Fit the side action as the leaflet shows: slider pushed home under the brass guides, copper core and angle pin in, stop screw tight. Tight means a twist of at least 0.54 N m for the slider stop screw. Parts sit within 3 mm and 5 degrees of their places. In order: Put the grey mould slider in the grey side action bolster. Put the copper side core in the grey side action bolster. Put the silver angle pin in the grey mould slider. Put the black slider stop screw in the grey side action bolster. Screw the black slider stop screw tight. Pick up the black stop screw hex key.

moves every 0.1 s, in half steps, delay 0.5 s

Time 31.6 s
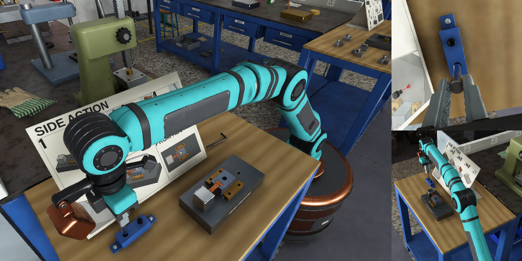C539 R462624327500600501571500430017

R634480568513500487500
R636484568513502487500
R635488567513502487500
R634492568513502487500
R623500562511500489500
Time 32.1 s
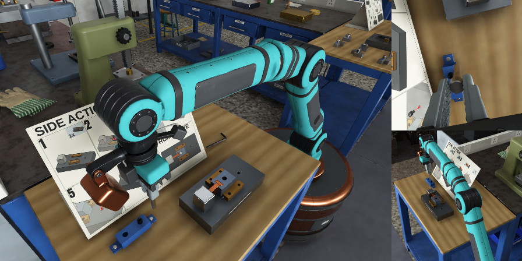C539 R480614336506600506571500430017

R606510553510500490500
R575518539
R547522524503500494500
R523518511
hold
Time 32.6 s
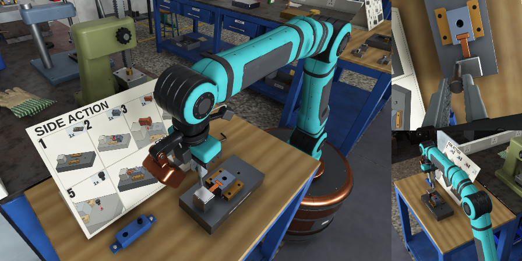C539 R507611350514598515571501429017

hold
hold
hold
hold
hold
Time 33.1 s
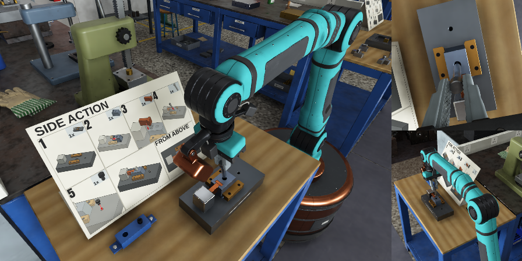C539 R520614357518597518571500430017

R500502494
hold
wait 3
R501502499
R503504500
R504508501
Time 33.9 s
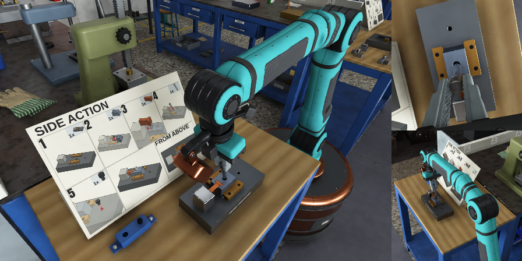C539 R520615357518597518571500430017

R506510503
R504512501
R504514501
R504514501
R504514501
R506514500
R504514501
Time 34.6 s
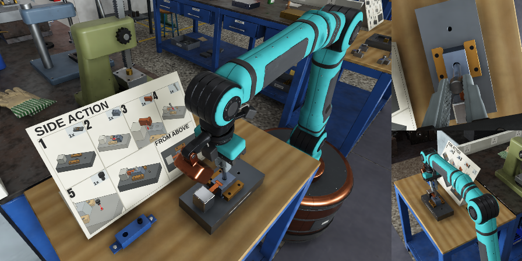C539 R520616357518597518571500430017

R504514501
R504514501
R504514501
R504514501
R503514500
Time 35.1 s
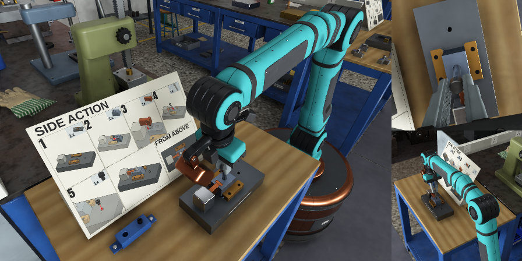C539 R521619358518597518571500430017

R503514500
R503514500
R504514501
R504512501
R504512501
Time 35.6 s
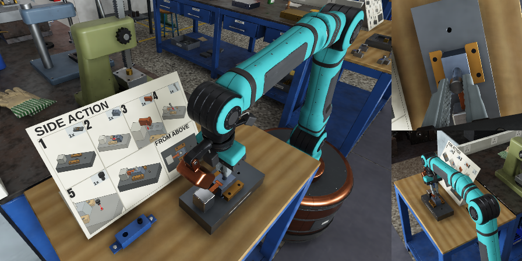C539 R521622358518597518571500430017

R504512501
R504514501
R504514501
R504514501
R504514501
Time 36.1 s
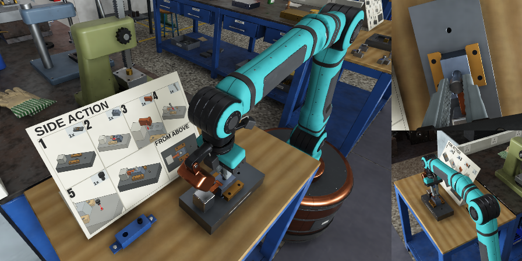C539 R522625359518597518571500430017

R504514501
hold
R503506500
hold
hold
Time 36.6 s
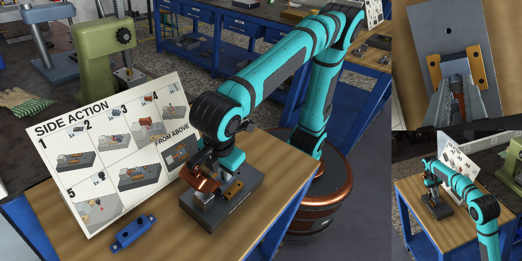C539 R522627360518597518571500430017

R501500499
hold
hold
hold
R501500499500500500515
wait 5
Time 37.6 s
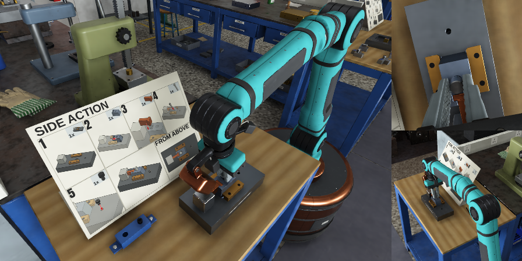C539 R522628360518597518571500430017

R499490496501500501500
R494478491501498501500
R476468481497488500500
R455468471492476500503
R425482459486456500500
R400498447482438500495
R379512440478424502500
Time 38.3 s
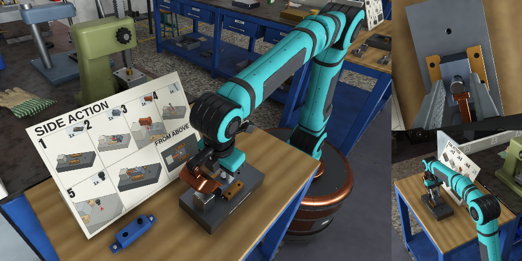C539 R522628360518597518571500430032

R369522439478416502500
R365524439478414504500
R367526438479412507500
R373528440481416508500
R383530443485422509500
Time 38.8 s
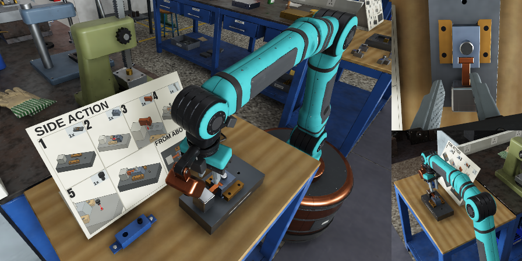C539 R506623351513598514590494456030

R402532453488436509500
R421534463490448509500
R448534476494466507500
R471530486497480503500
R490522494
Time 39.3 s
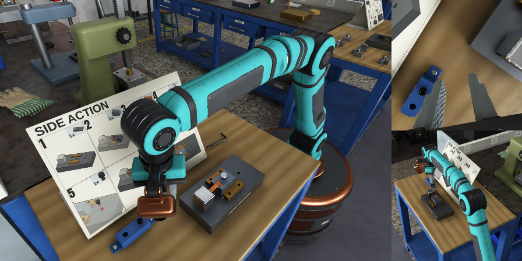C539 R480629339504600505599495516030

hold
hold
R502498501
hold
hold
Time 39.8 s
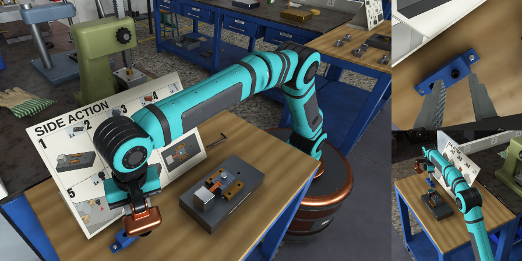C539 R468635334500600501592499540030

hold
hold
R504496502
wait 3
R502500501
hold
hold
R502514501
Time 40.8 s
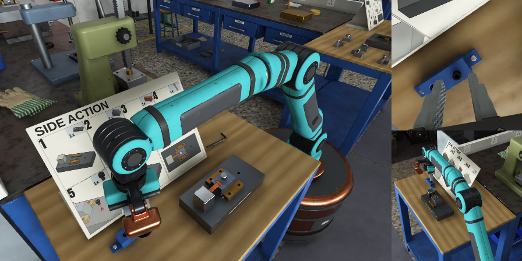C539 R468635334500600501592500540030

R502528501
R502538501
R503536499
R501522498
hold
R502504501
R502500501499500502470
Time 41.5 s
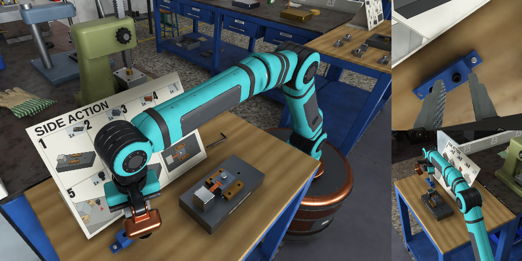C539 R468638334500600501592500540030

hold
hold
hold
hold
hold
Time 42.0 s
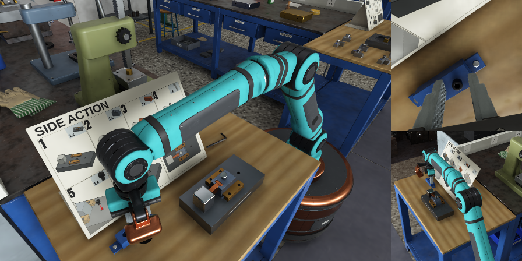C539 R468642334500600501592500540030

R503488499
R504472500
R506448501500498500500
R511428505500494500500
R528410515500482500500
R550404529500468500500
R578418544500448500500
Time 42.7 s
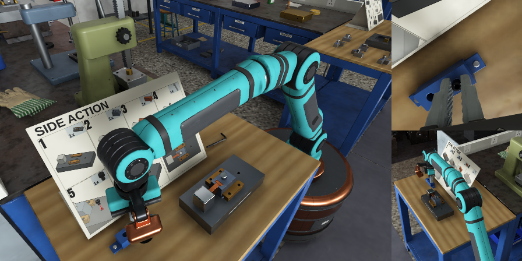C539 R468642334499600500592500540012

R600440559500434500500
R616466568501422498500
R622480572501418498500
R626490572501416499500
R625494573502416499500
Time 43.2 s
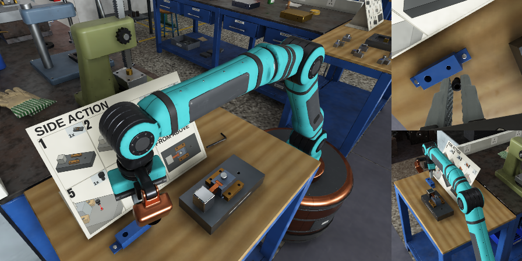C539 R473626336499600500586501551012

R625494572502416499500
R624494572502416499500
R624498571499416498500
R622504570500418498500
R616522566502424498500
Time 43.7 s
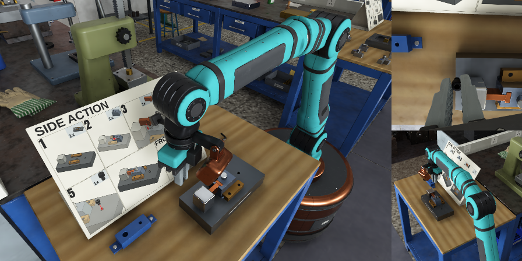C539 R499620352499600500541501591012

R603544557502432500500
R578566542502448500500
R553578527500466500500
R529570513501482498500
R514554504
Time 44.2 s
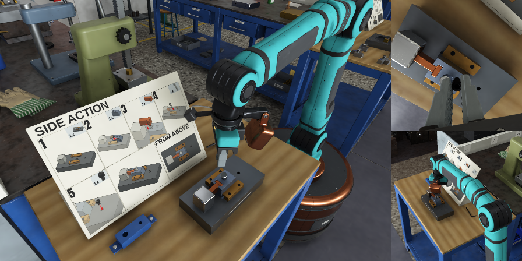C539 R522619365499600499488501599012

R506530501
R503514499
hold
hold
hold
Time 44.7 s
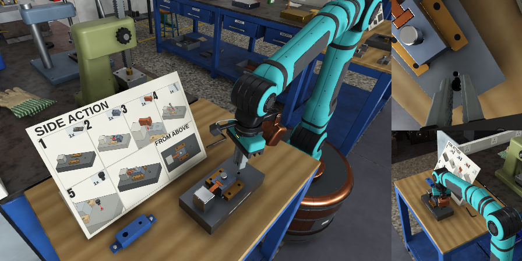C539 R535633373500600500459500591012

hold
R500502496
R501504494
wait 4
R501504498
R502506496
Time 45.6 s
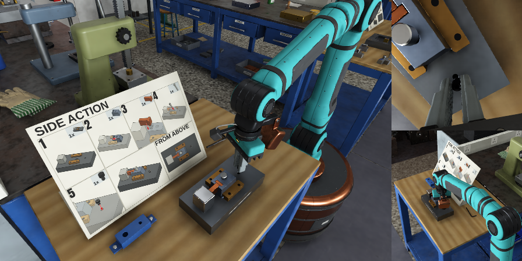C539 R535635373500600500458500591012

R502510496
R502510496
R501512498
R501512498
R501512498
R502512496
hold
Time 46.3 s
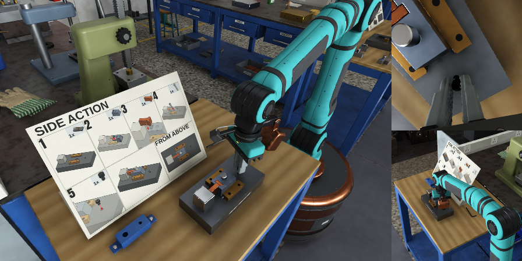C539 R535636373500600500458500591012

hold
R503504497
R503502497500508500500
R503502497500544500500
R503502499500588500500
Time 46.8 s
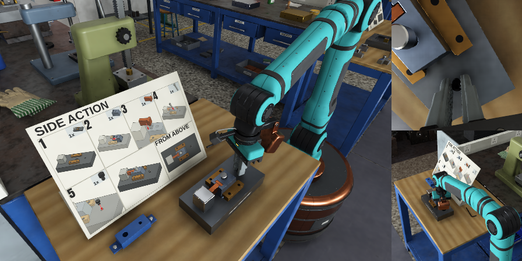C539 R535638373500600500458500591012

R503502499500622500500
R502502499500636500500
R504502498500640500500
R504502497500642500500
R503502497500642500500
R502502496497642499500
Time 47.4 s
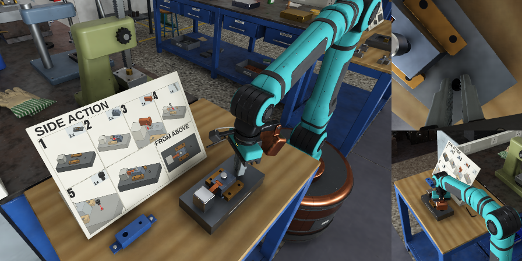C539 R535638373499600500486500599012

R504502496497642500500
R503502495497642500500
R502500495500642500500
R503500495500642500500
R502500496500642500500
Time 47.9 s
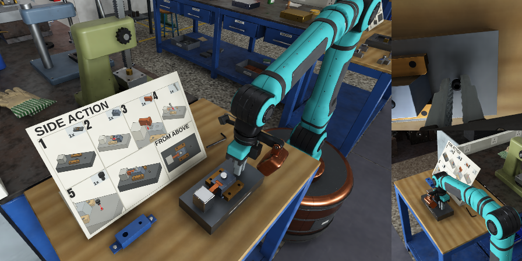C539 R535638373499600501568500573012

R501500496498642500500
R500500496498642501500
R501500494498642501500
R501500496499642501500
R501500496500642500500
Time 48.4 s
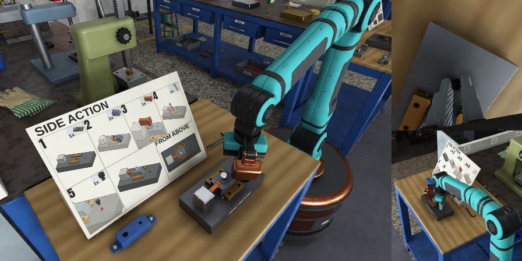C539 R535638373500600501596500471012

R501500496500642500500
R501500496500642500500
R500500496500642502500
R501500498500642500500
R501500497500642500500
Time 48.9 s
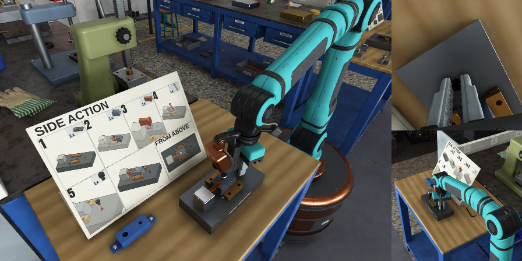C539 R535638373500600500527500404012

R500500497500642500500
R501500499500642500500
R501500498501640498500
R501500498501640498500
R502500498500632498500
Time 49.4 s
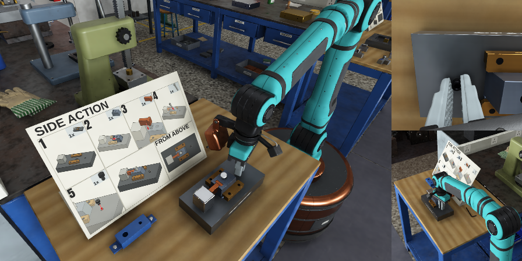C539 R535638373500600500440499420012

R502500498500596500500
R502500499500554500500
hold
hold
hold
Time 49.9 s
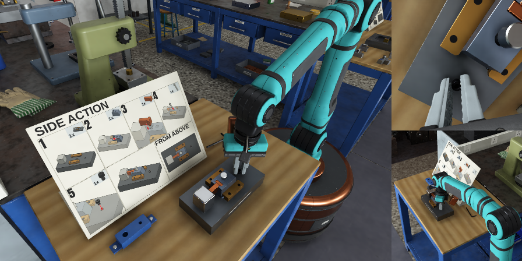C539 R535638373500600500400500508012

hold
R501500497500500500500
hold
hold
hold
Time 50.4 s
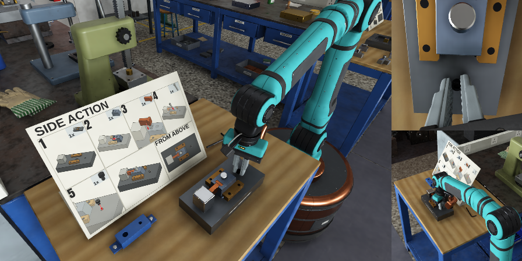C539 R535638373499600499413500549012

R501502497500500500514
R501502497500500500509
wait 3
R502500499
R502500499502484499500
R503500498502446499500
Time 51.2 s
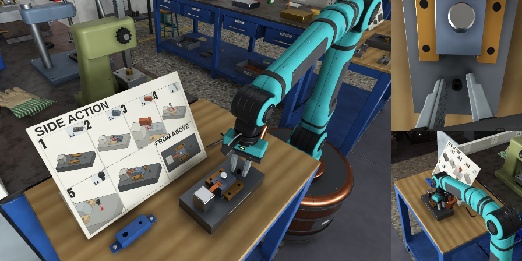C539 R535638372499600499413500549026

R504500498502406499500
R502500499500378500500
R502500499500364500500
R502500498500358502500
R502502496502354502500
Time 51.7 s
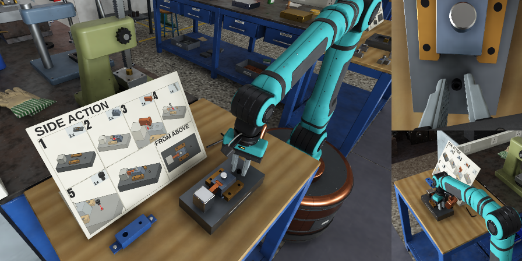C539 R535638373499600500411500546021

R501502496502354501500
R501502498502354501500
R500500497500354500500
R502500499500354500500
R501500497500354500500
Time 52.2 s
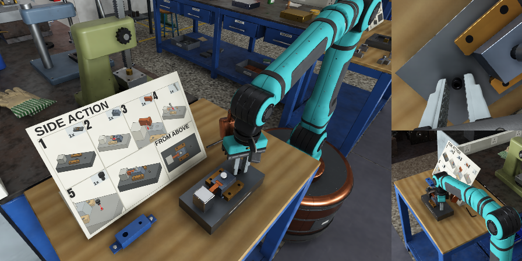C539 R535638373500600500408500460021

R502502498500354500500
R502502498500354500500
R500502498500354500500
R501500498500354500500
R501500498500354500500
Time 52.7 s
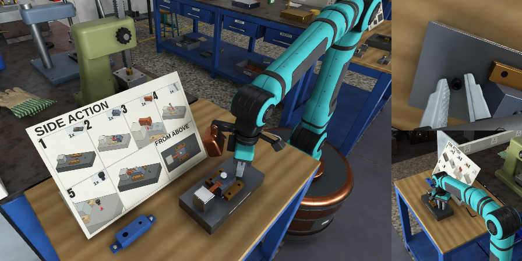C539 R535638373500600500499500400021

R501500499500354500500
R501502497500354500500
R501502497500354500500
R500502498500354500500
R500502498500354500500
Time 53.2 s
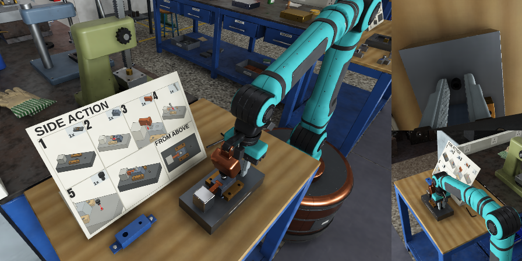C539 R535638373500600500580500440021

R501500498502354501500
R502500497502354501500
R503500497502362501500
R500502497502400499500
R501504497502454499479
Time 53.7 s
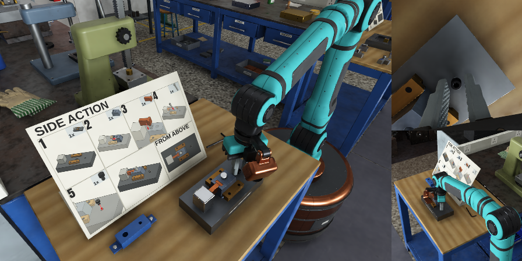C539 R535638373500600500592501540021

R499504496500528500500
R502502498500588500500
R501502498500626500500
R501502497500640500500
R501502497500644500500
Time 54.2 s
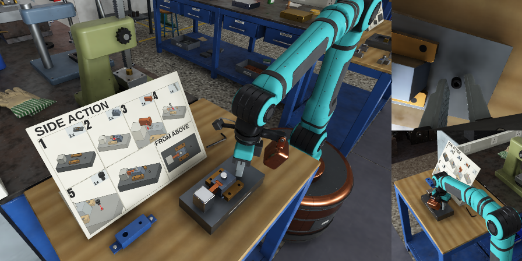C539 R535638373500600500522500597021

R500502497500646500500
R501502498500646500500
R501502498499646502500
R500502498498646502500
R502502498498646502500
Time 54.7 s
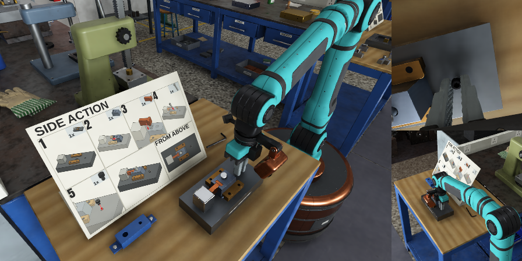C539 R535638373500600500585500553012

R501502498500646500500
R502502499500644500500
R503500497500644500500
R502500497500646500500
R504500497500646500500
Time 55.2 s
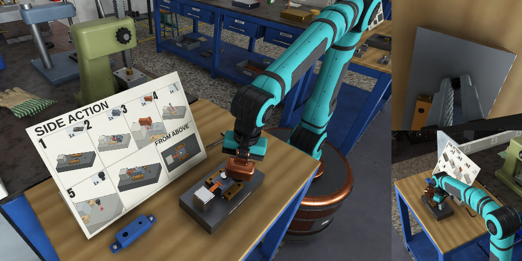C539 R535638373500600500588500453012

R503500497500646500500
R502500498500646500500
R504500497500646498500
R503500497499646498500
R502500496499646498500
